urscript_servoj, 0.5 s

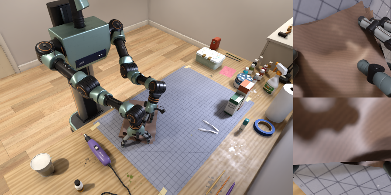R joints 68 -10 27 -4 -96 -52, 688 -128 16, 0 -1 -100, 48 88 0, 126, tips 0 -70 145, 12 89 139, -12 67 147. L joints 52 -18 58 13 -100 128, 651 -20 47, 9 -43 -90, 34 -84 43, 83, tips 0 30 145, 12 -70 147, -12 -70 146. Torso joints 551. Camera 1114 -515 916, -49 52 -70, 70 71 4
servoj([1.1901, -0.1818, 0.4798, -0.0736, -1.6752, -0.9144]) # right
rq_move(0) # right
set_thumb([0.000, -0.070, 0.145]) # right
set_index([0.012, 0.089, 0.139]) # right
set_middle([-0.012, 0.067, 0.147]) # right
servoj([0.9117, -0.3098, 1.0073, 0.2245, -1.7423, 2.2309]) # left
rq_move(86) # left
set_thumb([0.000, 0.030, 0.145]) # left
set_index([0.012, -0.070, 0.147]) # left
set_middle([-0.012, -0.070, 0.146]) # left
set_torso([0.551])

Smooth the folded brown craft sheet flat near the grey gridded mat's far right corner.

servoj([1.2099, -0.1866, 0.4311, -0.0780, -1.6578, -0.9117]) # right
set_thumb([0.000, -0.071, 0.145]) # right
set_index([0.012, 0.077, 0.146]) # right
set_middle([-0.012, 0.069, 0.146]) # right
servoj([0.9041, -0.3043, 1.0027, 0.2440, -1.7276, 2.2251]) # left
rq_move(87) # left
set_index([0.012, -0.069, 0.147]) # left
set_middle([-0.012, -0.071, 0.146]) # left
